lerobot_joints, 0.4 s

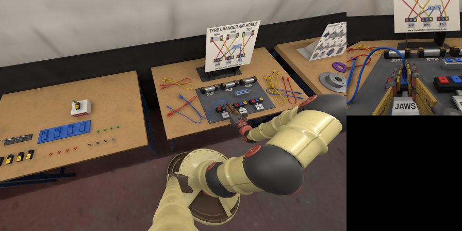R joints 42 16 55 106 113 74 3, 539 -125 91, 88 40 -26, 42 -91 1, 11. Torso joints 256. Base. Camera 35 199 865, 41 8 -91, 18 -98 0
{"j1.pos": 41.9, "j2.pos": 16.2, "j3.pos": 54.7, "j4.pos": 105.8, "j5.pos": 112.6, "j6.pos": 73.7, "j7.pos": 2.6, "grip.pos": 9, "t1.pos": 255.8, "forward.pos": 0.0, "left.pos": 0.0, "turn_left.pos": 0.0}

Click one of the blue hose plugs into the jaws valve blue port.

{"j1.pos": 41.9, "j2.pos": 16.6, "j3.pos": 54.8, "j4.pos": 105.4, "j5.pos": 112.7, "j6.pos": 73.7, "j7.pos": 2.4, "grip.pos": 0, "t1.pos": 255.8, "forward.pos": 0.0, "left.pos": -0.1, "turn_left.pos": 0.0}
